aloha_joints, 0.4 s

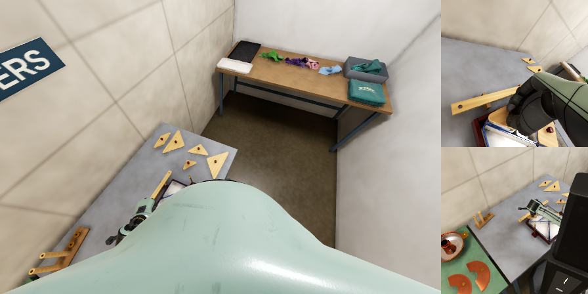R joints -84 -8 113 -35 -92 67, 226 366 932, -1 0 -100, 98 20 0, 6, tips 19 42 148, 31 65 150, 7 69 149, -13 51 68. Torso joints 800. Base. Camera 99 0 1766, 54 -1 -84, -1 -100 0
[-1.475, -0.134, 1.980, -0.608, -1.614, 1.173, 0.06, 0.019, 0.042, 0.148, 0.031, 0.065, 0.150, 0.007, 0.069, 0.149, -0.013, 0.051, 0.068, 0.800, 0.000, 0.000, 0.000]

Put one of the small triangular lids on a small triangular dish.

[-1.338, -0.294, 2.104, -0.595, -1.533, 1.113, 0.00, 0.020, 0.057, 0.143, 0.029, 0.058, 0.147, 0.007, 0.062, 0.146, -0.013, 0.051, 0.068, 0.800, 0.000, 0.000, 0.000]
